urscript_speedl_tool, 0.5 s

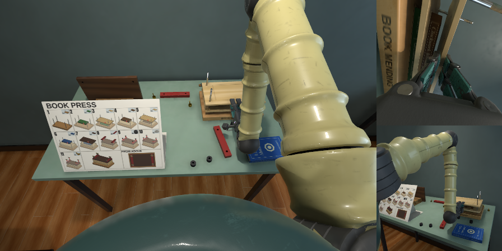R 226 618 625, -6 1 100, 0 -100 1, 9. Head -14 52. Camera 721, 0 78 62, 100 0 0

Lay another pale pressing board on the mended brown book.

speedl(in_tool([-0.003, -0.019, 0.000, 0.00, 0.00, 0.00]), a=5)
rq_move(255)
set_head([0.00, 0.00])
